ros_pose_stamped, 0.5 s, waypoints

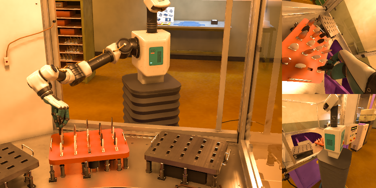R 446 -593 218, 27 -12 -95, 39 92 0, 2, tips 15 38 124, 24 54 126, 6 56 125, -10 42 56, -22 42 51. Base. Camera 1875 -642 879, -90 27 -35, 29 96 0
pose: {position: {x: 0.4457, y: -0.5932, z: 0.2183}, orientation: {x: 0.197, y: 0.969, z: -0.031, w: 0.147}}
gripper: {position: 0.0018}
thumb: {thumb_x: 0.0146, thumb_y: 0.0383, thumb_z: 0.1244}
index: {index_x: 0.0237, index_y: 0.0543, index_z: 0.1260}
middle: {middle_x: 0.0058, middle_y: 0.0557, middle_z: 0.1248}
ring: {ring_x: -0.0103, ring_y: 0.0423, ring_z: 0.0561}
little: {little_x: -0.0221, little_y: 0.0418, little_z: 0.0512}
base: {forward: 0.0000, left: 0.0000, turn_left: 0.000}

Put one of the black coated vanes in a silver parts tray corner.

pose: {position: {x: 0.4451, y: -0.5930, z: 0.2507}, orientation: {x: 0.198, y: 0.969, z: -0.030, w: 0.146}}
gripper: {position: 0.0000}
thumb: {thumb_x: 0.0167, thumb_y: 0.0534, thumb_z: 0.1188}
index: {index_x: 0.0217, index_y: 0.0455, index_z: 0.1228}
middle: {middle_x: 0.0062, middle_y: 0.0502, middle_z: 0.1228}
ring: {ring_x: -0.0106, ring_y: 0.0427, ring_z: 0.0559}
little: {little_x: -0.0216, little_y: 0.0418, little_z: 0.0515}
